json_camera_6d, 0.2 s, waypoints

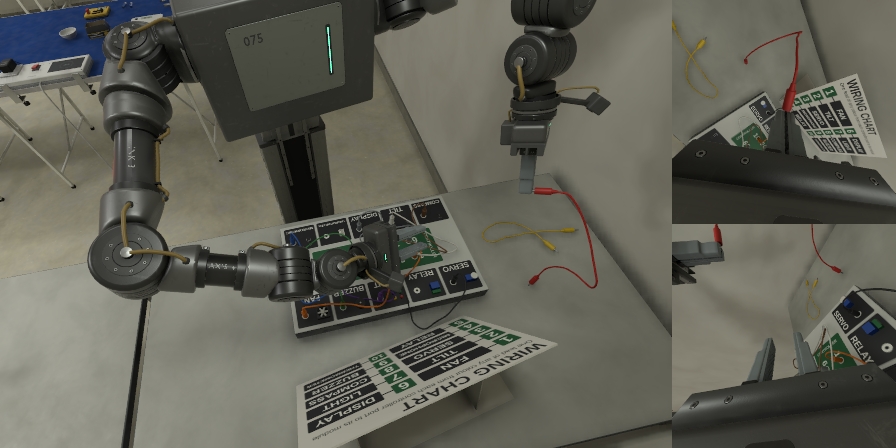R 170 29 711, 85 -28 45, 15 94 30, 27. L 338 -68 618, 16 87 46, -52 47 -72, 2. Base. Camera 831, -6 -57 -82
{"right": {"position": [0.170, 0.029, 0.711], "rotation": [0.507, 0.189, -0.841, 0.148, 0.942, 0.300], "gripper": 0.027}, "left": {"position": [0.338, -0.068, 0.618], "rotation": [0.841, 0.126, -0.526, -0.518, 0.470, -0.715], "gripper": 0.002}, "base": [0.000, 0.000, 0.000]}

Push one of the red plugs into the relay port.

{"right": {"position": [0.204, 0.046, 0.722], "rotation": [0.504, 0.271, -0.820, 0.191, 0.891, 0.412], "gripper": 0.027}, "left": {"position": [0.330, -0.034, 0.671], "rotation": [0.703, 0.258, -0.663, -0.702, 0.401, -0.589], "gripper": 0.000}, "base": [0.000, 0.000, 0.000]}
